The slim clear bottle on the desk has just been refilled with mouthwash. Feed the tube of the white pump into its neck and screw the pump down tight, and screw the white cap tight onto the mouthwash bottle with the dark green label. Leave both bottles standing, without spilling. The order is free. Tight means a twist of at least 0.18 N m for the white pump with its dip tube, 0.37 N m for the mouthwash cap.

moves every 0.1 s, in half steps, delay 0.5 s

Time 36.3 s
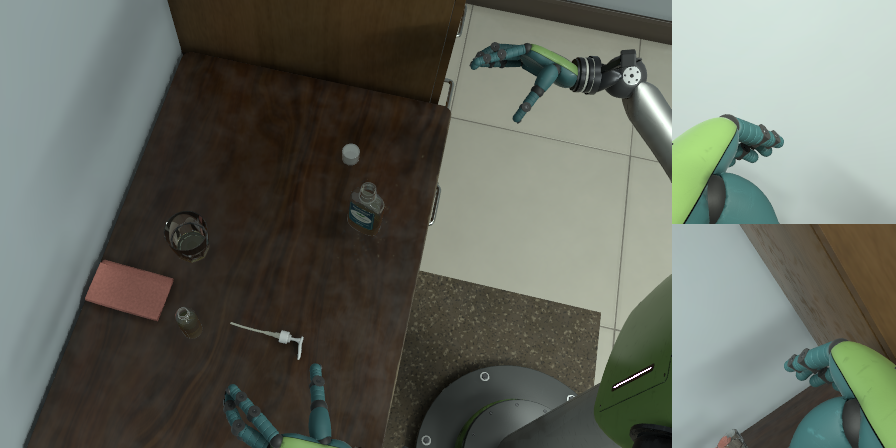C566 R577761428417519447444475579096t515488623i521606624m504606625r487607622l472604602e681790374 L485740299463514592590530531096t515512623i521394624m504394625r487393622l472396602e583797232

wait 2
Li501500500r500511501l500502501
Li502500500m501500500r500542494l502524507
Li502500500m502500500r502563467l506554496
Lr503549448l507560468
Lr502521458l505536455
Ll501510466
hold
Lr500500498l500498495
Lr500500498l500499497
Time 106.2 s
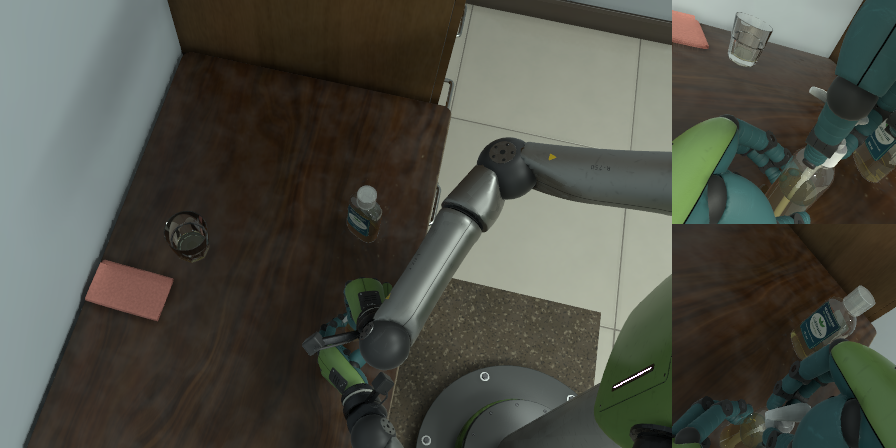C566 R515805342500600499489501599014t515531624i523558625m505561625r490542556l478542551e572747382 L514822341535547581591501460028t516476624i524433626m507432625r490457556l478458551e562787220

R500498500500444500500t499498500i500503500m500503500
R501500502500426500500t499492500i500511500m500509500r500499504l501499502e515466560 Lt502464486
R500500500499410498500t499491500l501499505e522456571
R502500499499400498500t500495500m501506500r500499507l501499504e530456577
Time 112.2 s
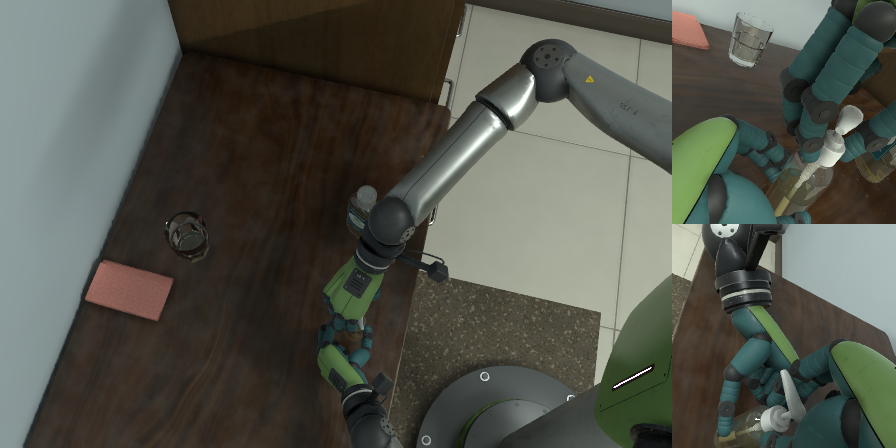C566 R514805341500600501435500424017t514529625i524561626m506560626r490540566l479540559e587728415 L514822341535547581592501460028t517476624i524433625m507432625r490457556l478458551e562787220

R498498499500528500500r500500497l501501498
R499498498500510500500
Rr500501497l500500498
R500498500
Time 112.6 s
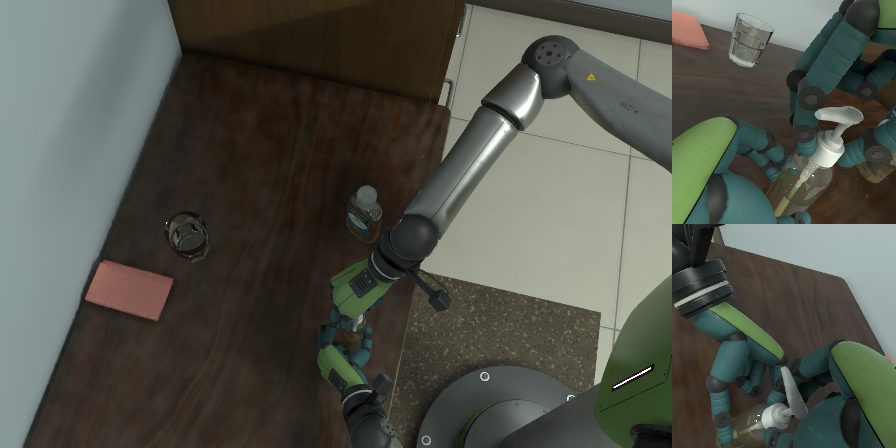C566 R514805342500600501411500455014t514532624i524562625m506560625r491540562l479540556e589731416 L514822341535547581592501460028t517476624i524433625m507432625r490457556l478458551e562787219

hold
Rt505524491r499501499l500501499
hold
R500496500
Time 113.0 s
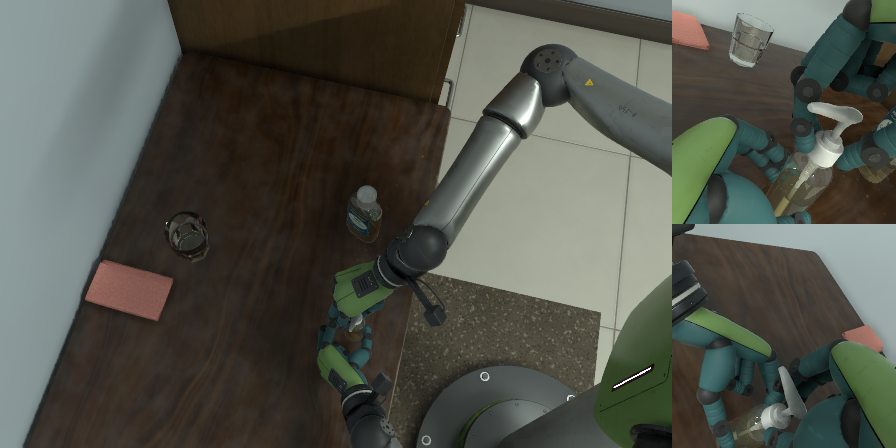C566 R514805342500600500406500467014t514532624i525561625m507560625r491540559l479541553e589733415 L514822341535547581592501460028t517476624i524433625m507432625r490457556l478458551e562787219

Rr500501499l500501499
hold
hold
R500496500500512500500
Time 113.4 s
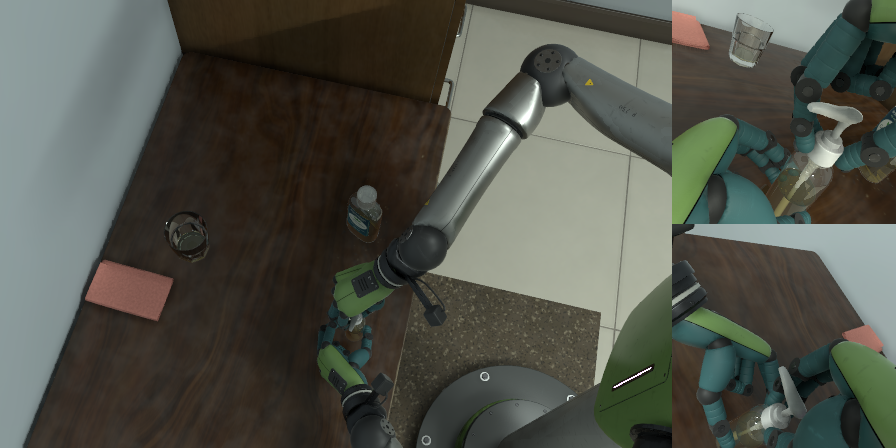C566 R514805342500600500406500467014t515532624i525561625m507560625r490541557l479541552e589733415 L514822341535547581592501460028t517476624i524433625m507432625r490457556l478458551e562787219

R498496501500524500500
R498496501501528502500
R499496502501528502500
R501496502500528500500
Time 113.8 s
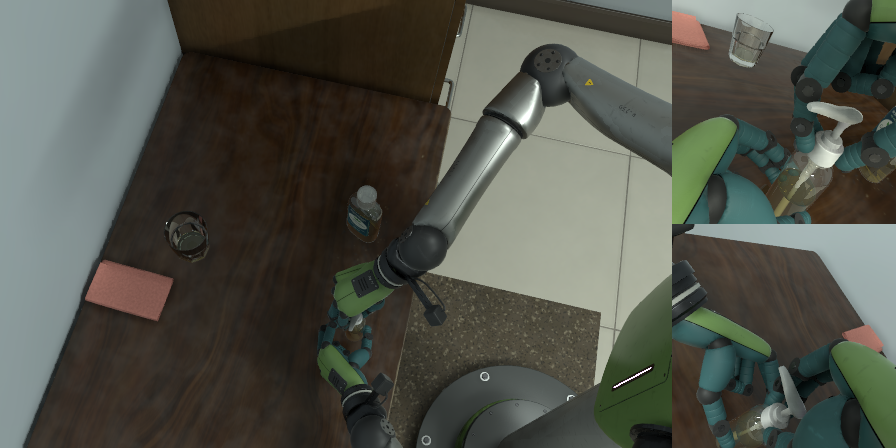C566 R514805342500600500405500467014t515532624i525561625m507560625r490542556l478542551e589733415 L514822341535547581592501460028t517476624i524433625m507432625r490457556l478458551e562787219

R499496502500526500500e493508490
R498496501501516502500e494502493
hold
hold
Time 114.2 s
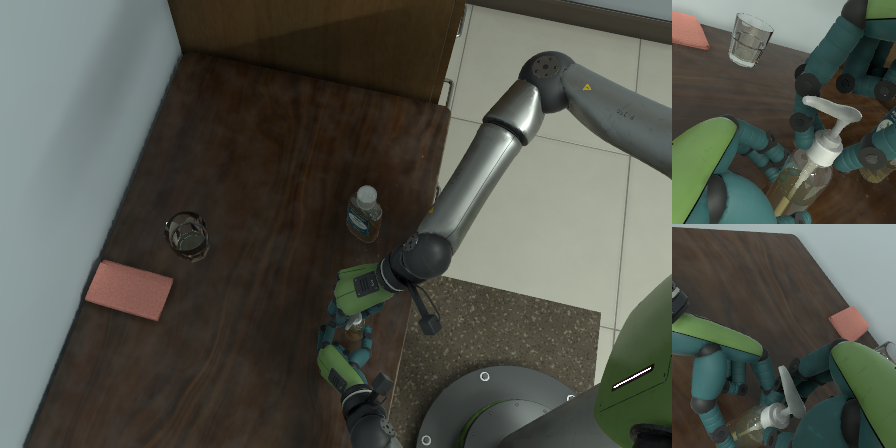C566 R514805342500600500401500488014t515532624i525562625m507560625r490542556l478542551e589738414 L514822341535547581592501460028t517476624i524433625m507432625r490457556l478458551e562787220

R500498500500514500500
R501498502500528500500
R501498502500534500500t505524491i496485495m499488495r500501500
R500498500500534500500e486512481
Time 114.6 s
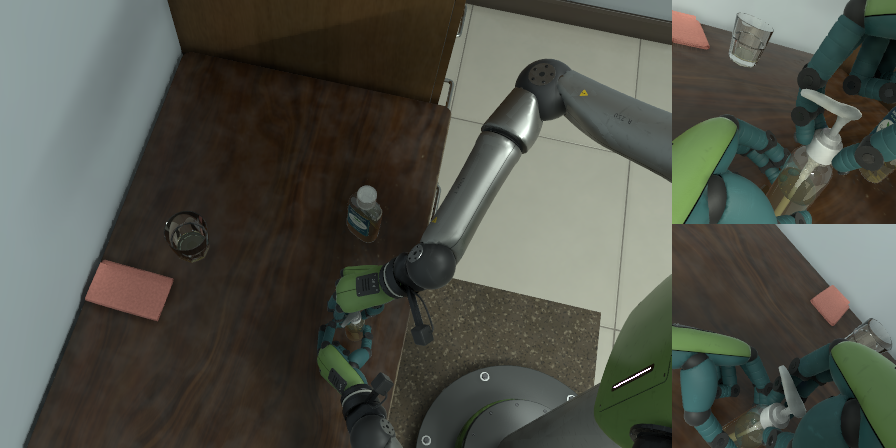C566 R514805342499600501400499498014t515532624i525562625m507560625r490542556l478542551e588739412 L514822341535547581592501460028t518476624i524433625m507432625r490457556l478458551e562787220

R500498500500534500500e486508479
R500498500500532500500 Li497519494m499516494
R500498500500520500500
hold
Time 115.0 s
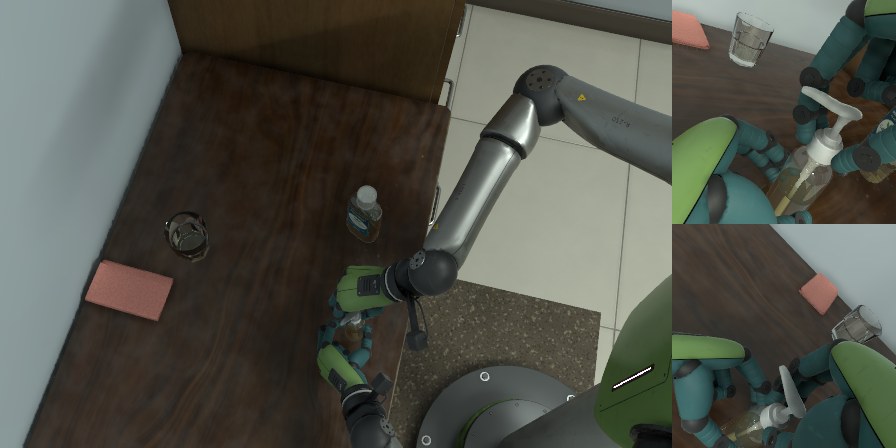C566 R514805343500600501401500514014t516532624i524562626m507559625r490542556l478542551e587742410 L514822341535547581592501460028t518476624i524433625m507432625r490457556l478458551e562787220

Rt501524491i498484494m499490495
R500498500
R500498500500502500500
R500498500500514500500
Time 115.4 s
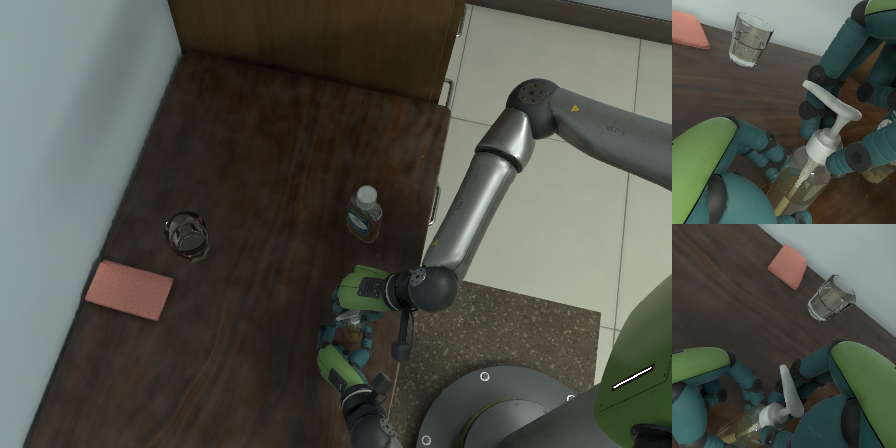C566 R515805343500600500406500535014t518532624i523562626m507558625r490543556l478542551e585744406 L514822341535547581592501460028t518476624i524433626m507432625r490457556l478458551e562787220

R500498500500526500500
R500498500500534500500
R499498502501534502500
R499498502501534502500e485508475
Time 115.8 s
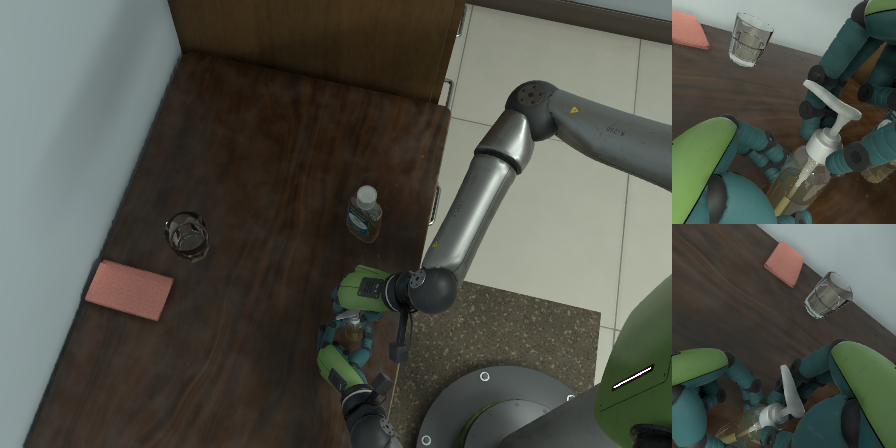C566 R515805343500600500407500536014t517532624i524562626m507558625r490543556l478542551e585744406 L514822341535547581592501460028t518476624i523433626m507432625r490457556l478458551e562787220

R501498502500532500500
R500498500500520500500 Lt500464485i497520493
hold
hold
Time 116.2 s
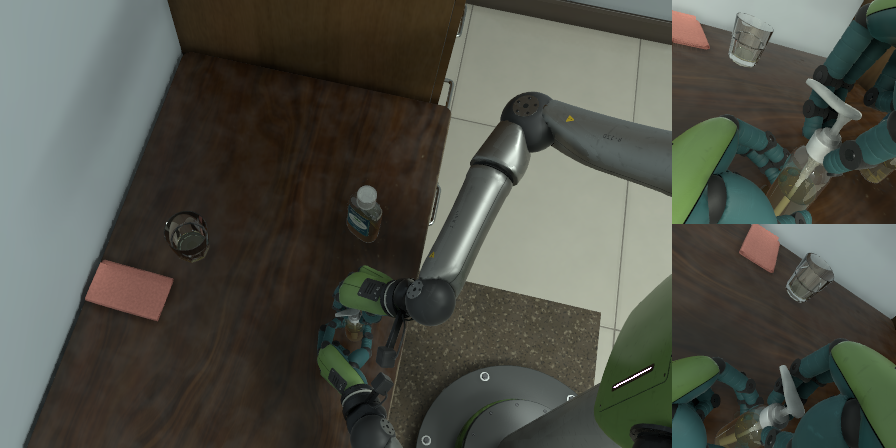C566 R515805343499600501419499558014t517532624i524562626m507558625r490543556l478542551e583748401 L514822341535547581592501460028t518475624i523432626m506432625r490457556l478458551e562787220

R498498501500514500500t501524491
R501498502500528500500
R501498502500534500500
R500498500500534500500
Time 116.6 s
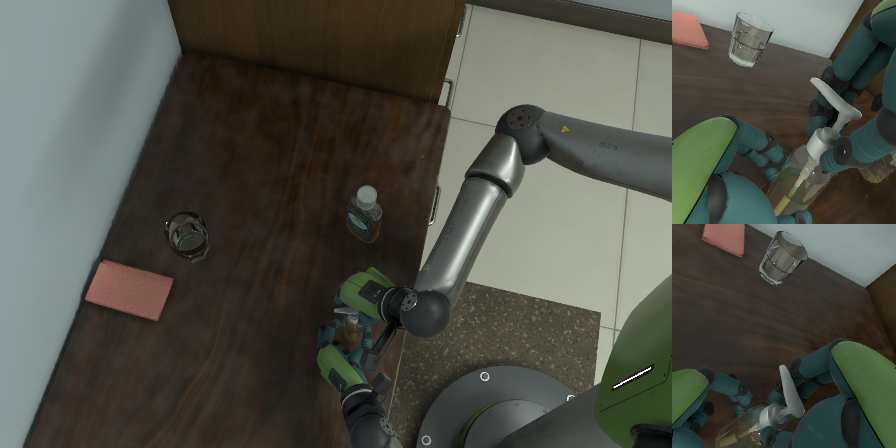C566 R515805343500600500426499568014t517532624i524562626m507559625r490543556l478542551e581749398 L514822341535547581592501460028t518475624i523432626m506432625r490457556l478458551e562787220

R500498500501534502500e487506470
R500498500501532502500
R501498502500520500500
Lt499465486m500517494
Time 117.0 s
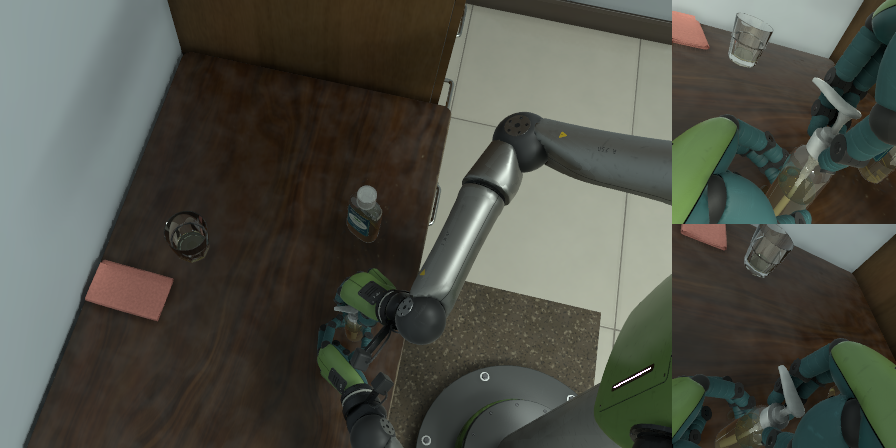C566 R515805343500600500438500579014t516532624i524562626m507559625r490543556l478542551e580751394 L514821341535547581592501460028t518475624i522432626m506432625r490457556l478458551e562787220

hold
hold
R498498501500524500500
R498498501500550500500e483500461
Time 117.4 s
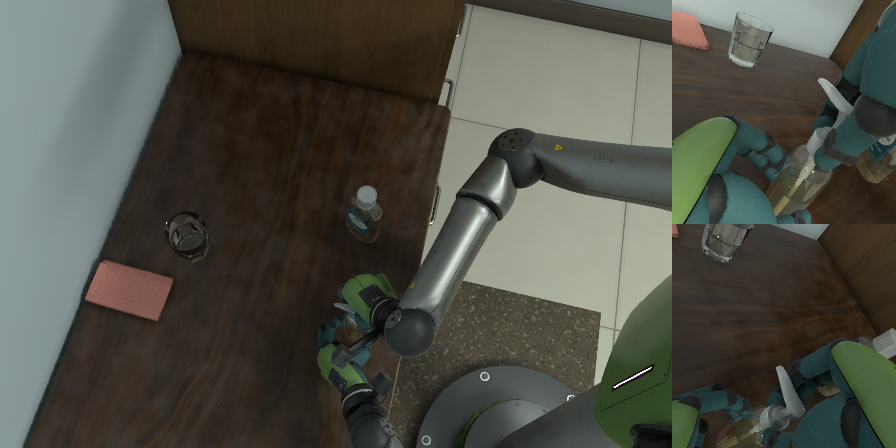C566 R515805343500600500457500590014t515532624i523562626m507559625r490543556l478542551e578753389 L514822341535547581592501460028t518475624i522432626m506432625r490457556l478458551e562787220

R500500500500566500500e467474457
R501500502501574502500e455446459
R501500502501572502500t508525491i498487495e458442464
R501500502500560500500e470456469
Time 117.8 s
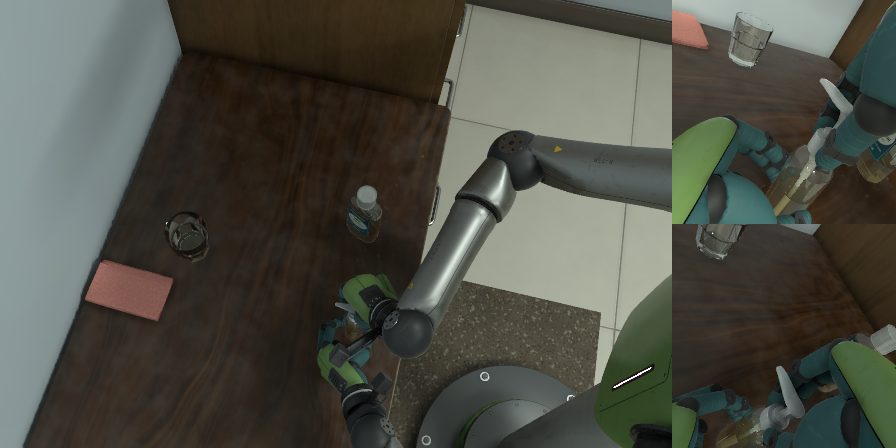C566 R515805343500600500463500593014t514531624i523561626m507559625r490543556l478542551e577754387 L514822341535547581592501460028t518475624i523432626m508432625r490457556l478458551e562787220

R501498502499534498500t513525491e484478482
hold
R501500502500502500500t515525491m499487494
hold
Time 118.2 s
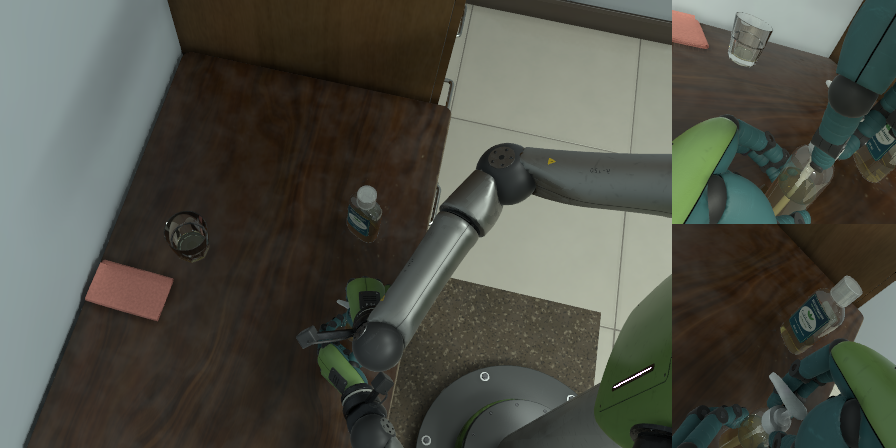C566 R516805342499600501519499598013t508532623i524559625m507560625r490543556l478542551e569745378 L514822341536547581591500459028t517475624i523432626m508432625r490457556l478458551e562787220

Rt516525490
R499500502500504500500
R499500502500516500500e496492493
R500500500500528500500t516526490m498487494e492486488
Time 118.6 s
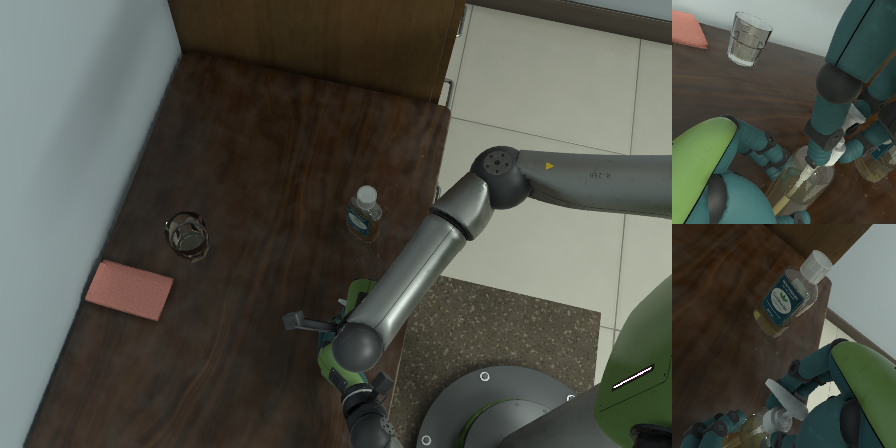C566 R516805342500600501528499596013t508532623i524558625m507560625r490543556l478542551e568742376 L514822341536547581591501459028t517475624i523432626m508432625r490457556l478458551e562787220

R500500500500522500500e493490490
Rt517526490
hold
hold
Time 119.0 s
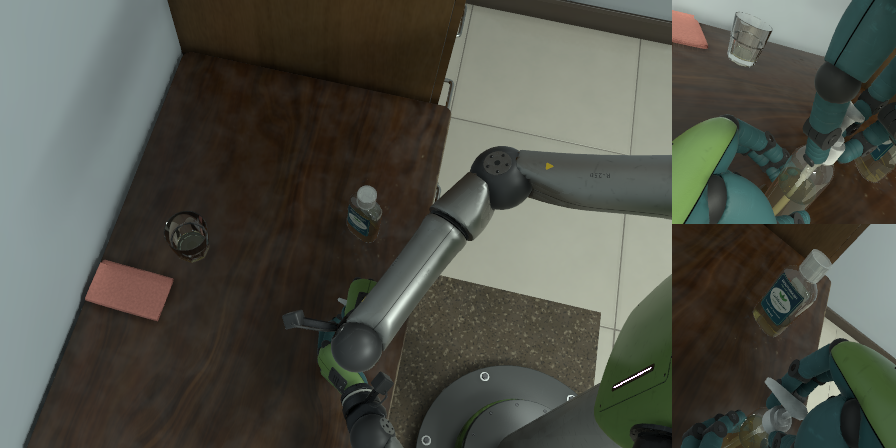C566 R516805342500600501533499594013t510531623i524558625m507560625r490543556l478542551e567742375 L514822341536547581591500459028t517475624i523432626m508432625r490457556l478458551e561787220

R501500502498482499500t509513497i498494498m500494498
R501498502498464499500t499500500i500499500m500500501
R499488502499468498500t500499500i500501500m500501500
R498476501500478500500i500502500m500502500
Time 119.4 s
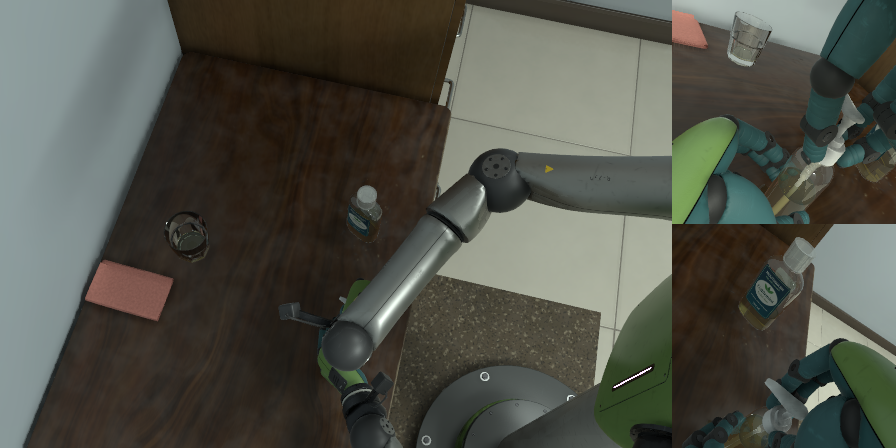C566 R516805342500600501541499591013t510531624i524558625m506560625r490543556l478542551e566741374 L514821341536547581591500459028t516475624i523432626m508431625r490457556l478458551e561787220

R500464500500482500500t501500499i500503499m500503499
R501454502500480500500t501499499i500503500m500503500
R502444499500474500500t502493500i500509500m500509500r500500503l500498502 Lt501465486i498519494
R502438501500468500500t504488501i500514501m500513500r500499504l500499503e501452531
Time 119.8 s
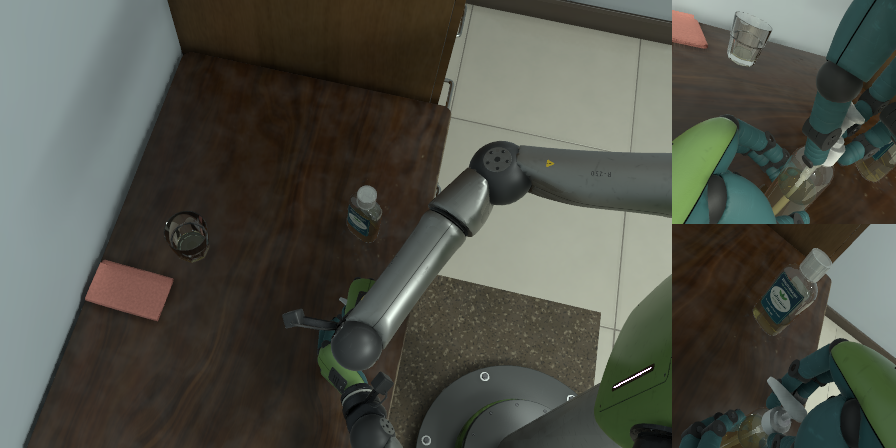C566 R516804342500600500524500597017t509528624i524559625m506560626r490543556l478542551e567739377 L514822341536547581591500459028t516475624i523432626m508431625r490457556l478458551e561787220

R507444504499464498500t504485501i500517501m500516500r500498507l501498505e504450536
R511456509499462498500t503485501i500517501m500516500l500499503e507446540
R517468514499462498500i500511500r499500503e510440543
R521476515499462498500t501495500r500500502l500500502e517452543
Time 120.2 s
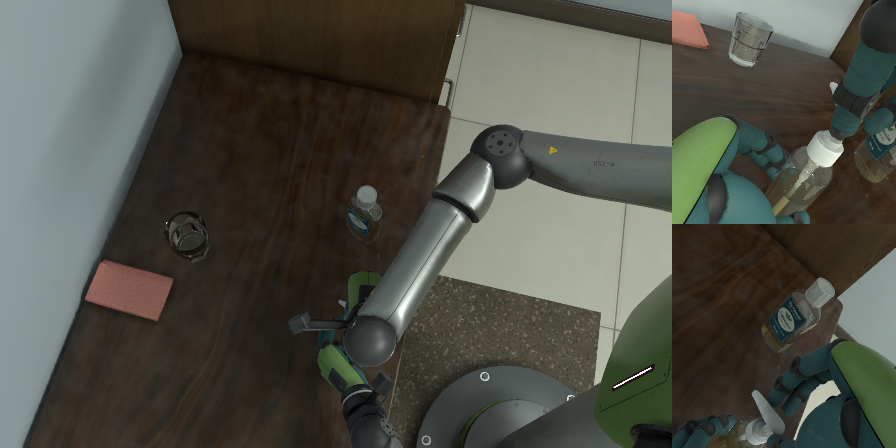C566 R516794342500600500508500600024t510526623i524564625m506565626r490543557l478542551e567733382 L514822341535547581592501460028t516475624i523432626m508432625r490457556l478458551e562787220

R521478517500462500500r500500502e522466546
R520480517500466500500
R511488509500480500500i499500500r500499501l500500502
R505496503
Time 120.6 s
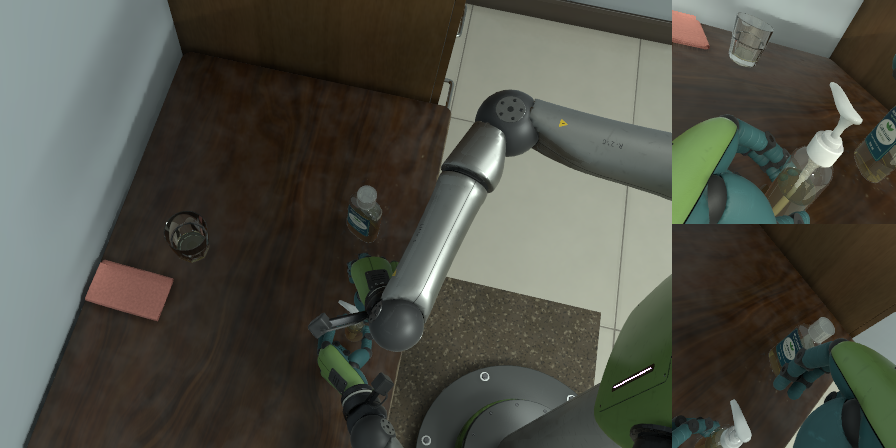C566 R519783345500600500476500597063t515508625i524586626m506586626r490541564l478540556e568721391 L514822341535547581592501460028t516475624i523432626m508432625r490457556l478458551e562787220

R500500500
R498500501500500500500l501499501
hold
R502500501 L500502500t502467488i498517494m498517493
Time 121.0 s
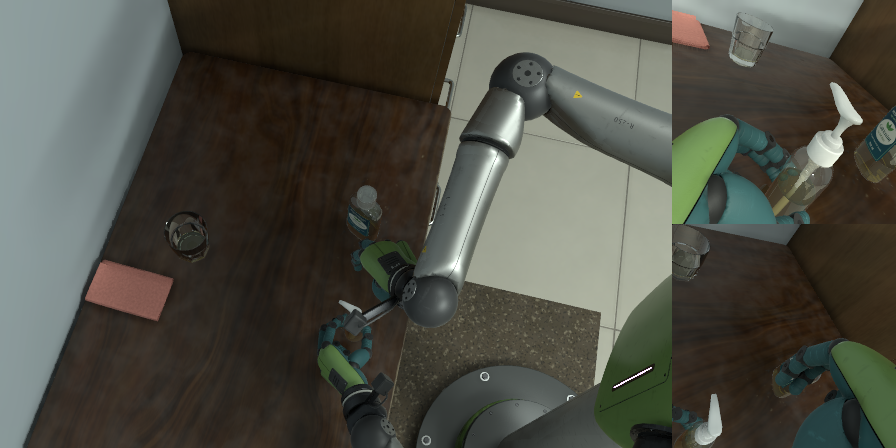C566 R522780347500600500457500590064t515507625i524586626m506586625r490541565l478540558e572715399 L514822341535547581592501460028t516475624i523432626m508432625r490457556l478458551e562787220

R510496507498504507500 L501494502t501472490i499515495m498515494
R521494517496506514500 L498484501t501475492i499513496m499513495
R532490524493510519500 L490478503502498499500t501477494i499512497m500512496
R537488529491512526500 L478478502502496499500t501478494i498511497m500511496
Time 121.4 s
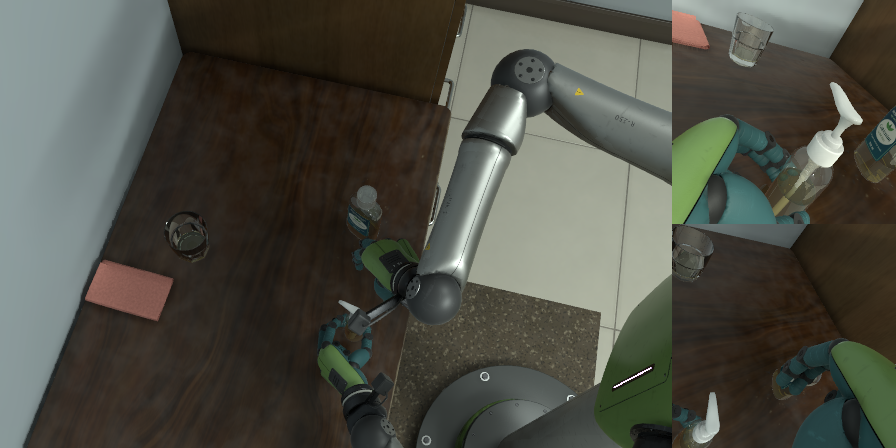C566 R522780347500600500457500590064t515507625i523586626m506586625r490540566l479539560e572715399 L514822341535547581592501460028t516475624i523432626m508432625r490457556l478458551e562787220

R542486532490514530500e542500550 L461484501500494500500t501479494i498510497m499510496
R547486534490516530500e544502550 L446490501500492500500t501480495i499509498m499510497
R550486536490516532500e547506549 L427492500500488500500m499509497
R550488536490516532500e548512544 L415496502500486500500t501481495i499508498
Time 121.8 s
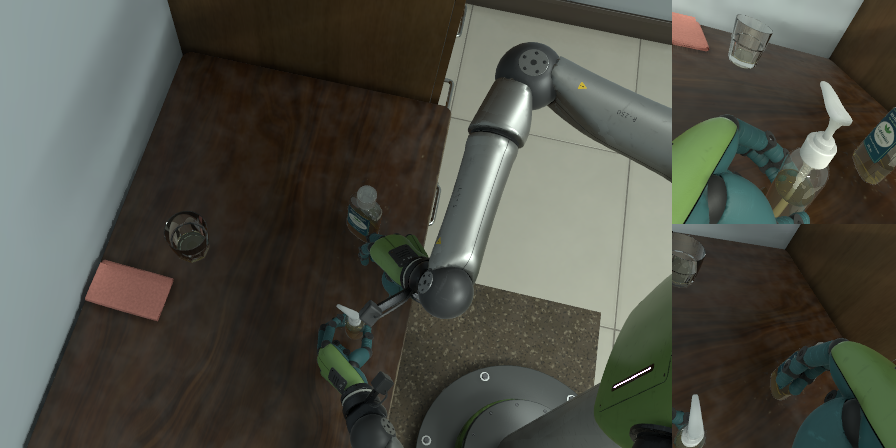C566 R526778351491600497461499592064t515507625i523586626m506586625r490540566l479539560e576715404 L513819341535547581592500460029t516476624i523433625m507432625r490457556l478458551e562787220

R548486536490516532500e548512542 L404498500500484500500
R545486535490516530500e546512537 L399498502500484500500
R539490528491514526500 L399498502500484500500t501482496
R532492524494510523500 L396500501498484501500
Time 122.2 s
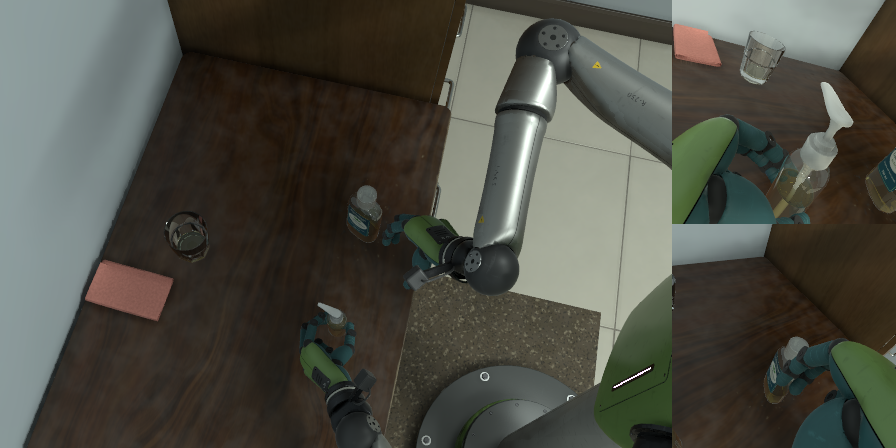C566 R536775359464593493474497596064t515507625i523586626m506586625r490540566l479539560e586716416 L499816341529547584595500467029t516477624i523433626m507432625r490457556l478458551e558787223

R524492518495508518500 L396502501498484501500
R521494515496508514500 L396502501500482500500
R511498509498504507500 L402502501500484500500
L409504501500484500500
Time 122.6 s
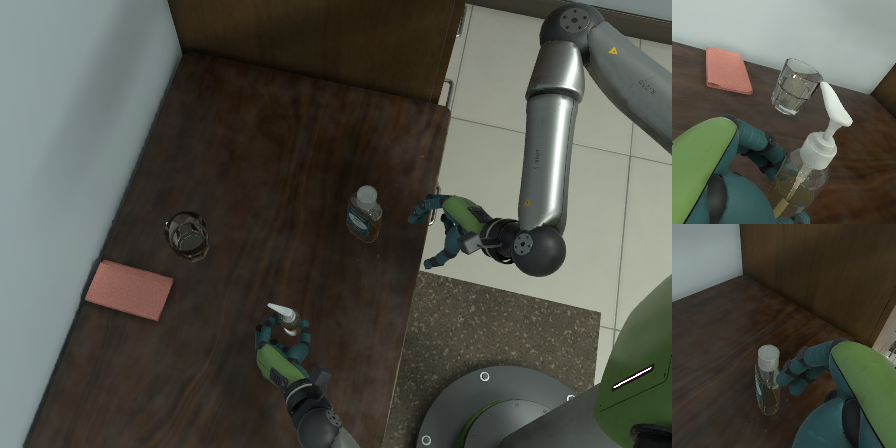C566 R543772366445583492484499599064t515507625i523586626m506586625r490540566l479539560e596719424 L480816342520546586597500477029t516476624i523433626m507432625r490457556l478458551e550785231

L421506502498486501500
L436506502498488501500
L450506500500492500500
L460510499500494500500
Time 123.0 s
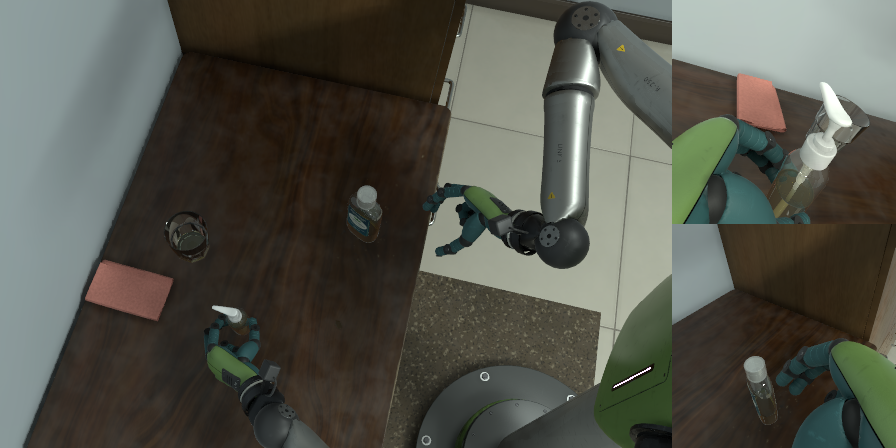C566 R547771369437577492489501599064t515507625i523586626m506586625r490540566l479539560e602724427 L457816342510546588599500488029t516477625i523433626m507432625r490457556l478458551e541782242

L475514501
L490518503t502482496
L498518499500498500500
L502516499
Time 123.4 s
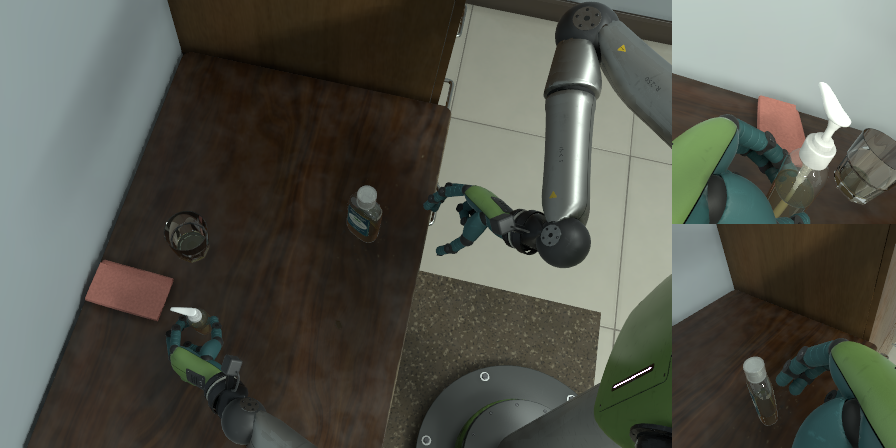C566 R547771369437577492489501599064t515507625i523586626m506586625r490540566l479539560e602724427 L443817342504546589600499496029t516477625i523433626m507432625r490457556l478458551e535778253

hold
hold
hold
hold
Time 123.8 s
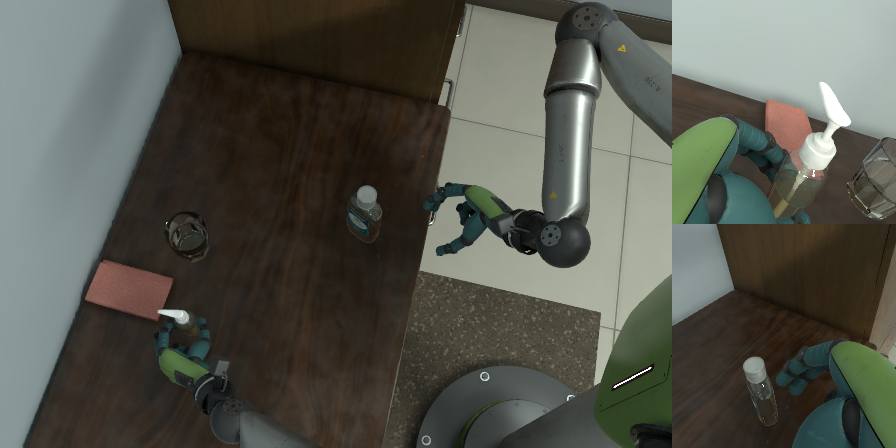C566 R547771369437577492489500599064t515507625i523586626m506586625r490540566l479539560e602724427 L439821342502546589600499498029t517477625i523433626m507432625r490457556l478458551e534777259

hold
R500502500
hold
hold
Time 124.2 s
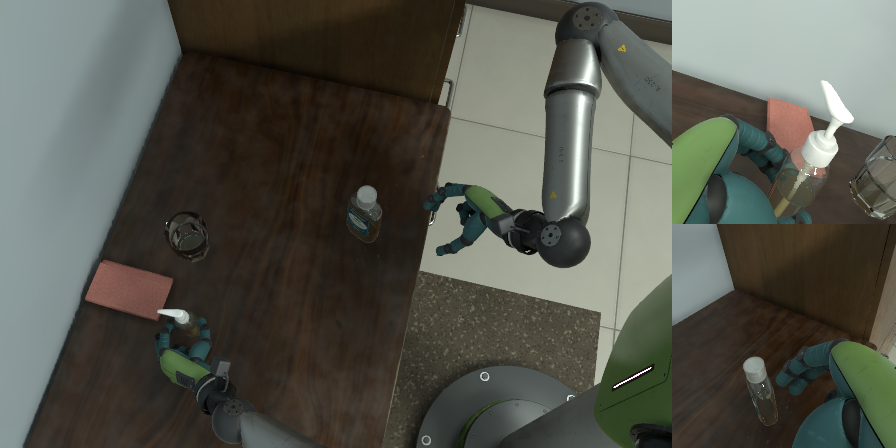C566 R547771369437577492489500599064t515507625i523586626m506586625r490540566l479539560e602724427 L439821342501546589600500499029t517476625i523432626m507432625r490457556l478458551e534777260

hold
L502506501492500502500
L503504503487500504500
L503504503487500504500
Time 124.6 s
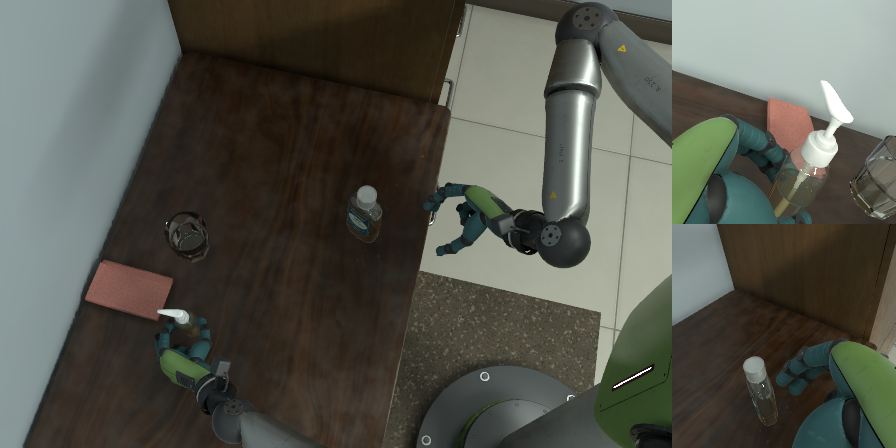C566 R547771369437577492489500599064t515507625i523586626m506586625r490540566l479539560e602724427 L439821342501546589600500499029t517476625i523432626m507432625r490457556l478458551e534777259

R500500500 L503504503488500503500
L503504503492500502500
L502504499496500501500
hold
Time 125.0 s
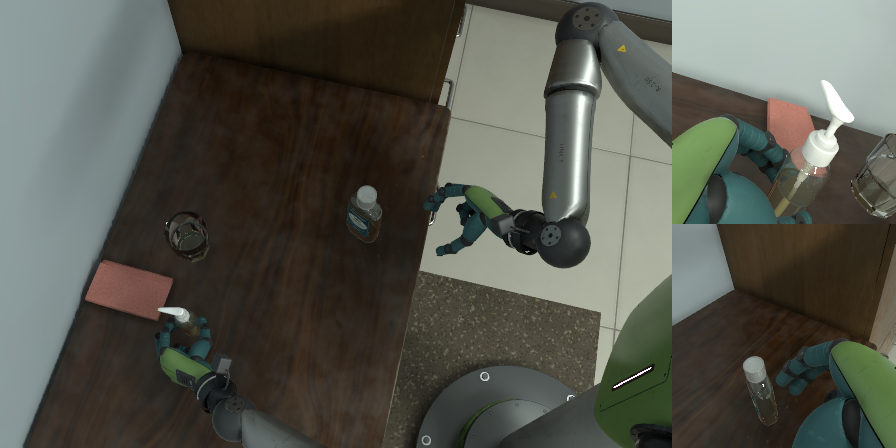C566 R547771369437577492489501599064t515507625i523586626m506586625r490540566l479539560e602724427 L439821343501550587600501499029t518476625i523432626m507432625r490457556l478458551e533777258

hold
Re504514501 L500500500500500500500t499482495
hold
hold
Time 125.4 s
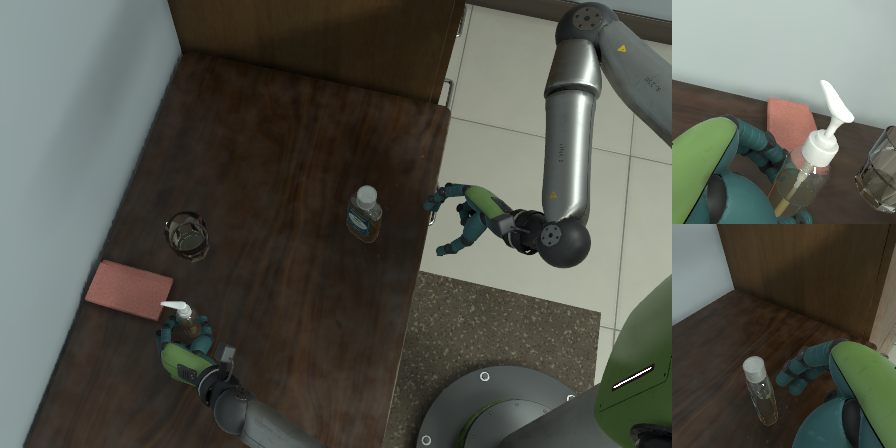C566 R547771369437577492489501599064t515507625i523586626m506586625r490540566l479539560e602724427 L440821343499555584600503499029t518476625i523432626m507432625r490457556l478458551e533776257

hold
L500500500
hold
hold
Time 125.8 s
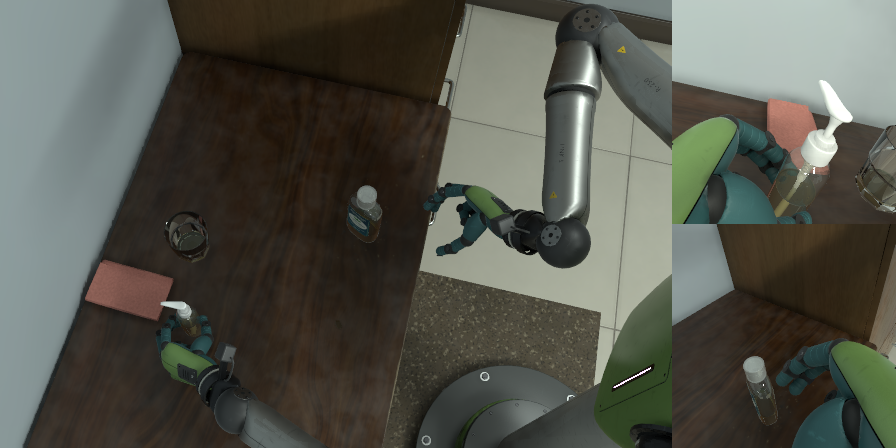C566 R547771369437577492489501599064t515507625i523586626m506586625r490540566l479539560e602725427 L440821343499555584600504499029t517476625i523432626m507432625r490457556l478458551e533776257

hold
Lt499483496i499507498
Lt499492498i500504499m500504498
Lt500501500i500499500m500500501
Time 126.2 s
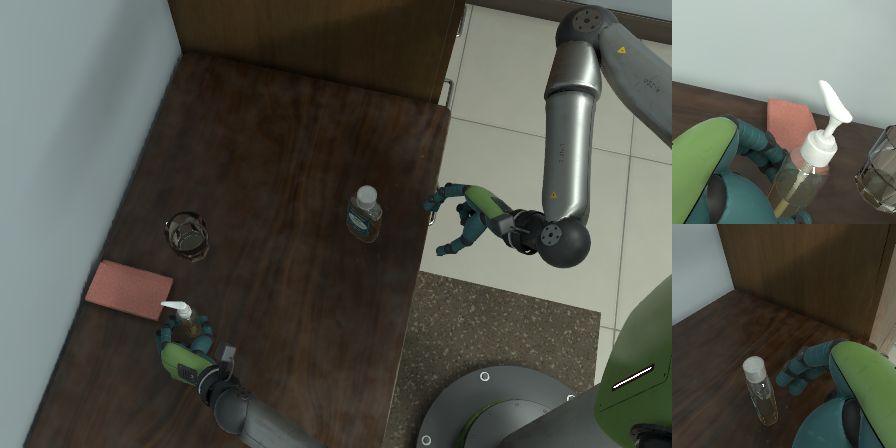C566 R547771369437577492489501599064t515507625i523586626m506586625r490540566l479539560e602725427 L440821343499555584600504499029t517476625i523432626m507432625r490457556l478458551e533776257

Lm500499500
Lt500501500i500498500m500498500
Lt500501500i500498500m500498500
Lt500503500i500497500m500497500
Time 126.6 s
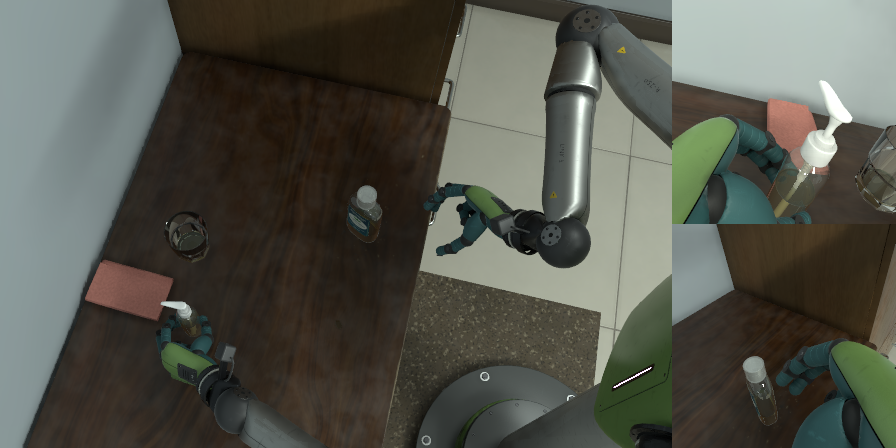C566 R547771369437577492489501599064t515507625i523586626m506586625r490540566l479539560e603725427 L440821343499555584600504499030t517477625i523432626m507432625r490457556l478458551e533776257

Lt499508500i500491500m500492500r500501502l500501501
Lt498512500i500486500m500487500r500502506l501502505
Lt498512500i500486500m500486500r500501504l501501504
Lr500501503l501502504
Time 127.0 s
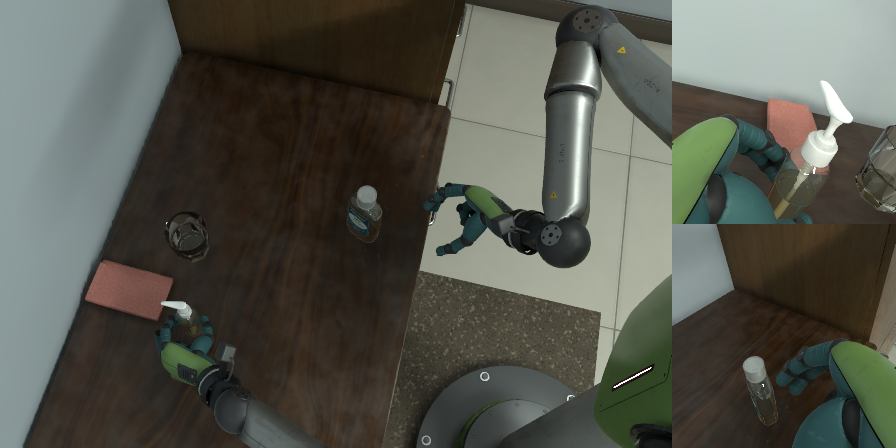C566 R547771369437577492489501599064t515507625i523586626m506586625r490540566l479539560e603725427 L440821343499555584600504499034t517479625i523430626m507429625r490457556l478458551e533776257

Lm499496500r500502504l501501504
hold
L501500496r500501503l500500503
L501498489i501500500r500500502
